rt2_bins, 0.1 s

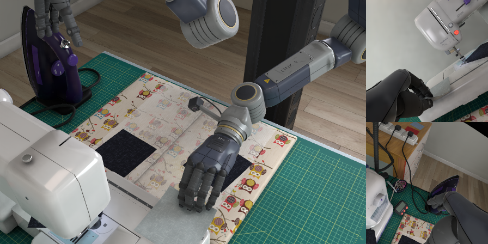R 430 -239 320, 24 18 -95, -10 -97 -21, 96, tips 15 -12 123, 21 106 124, 4 106 125, -13 107 122, -28 104 102. L 463 79 86, 64 4 -77, -77 -5 -64, 0, tips 15 -47 124, 21 -59 126, 4 -60 124, -13 -55 122, -28 -56 110. Camera 824 324 711, -59 -42 -69, -57 82 -1

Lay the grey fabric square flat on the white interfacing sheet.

0 128 128 128 128 128 128 0 128 128 128 128 128 128 128 128 128 128 128 128 128 128 128 128 128 129 128 128 128 255 128 128 128 128 128 128 128 128 128 128 128 128 128 128 128
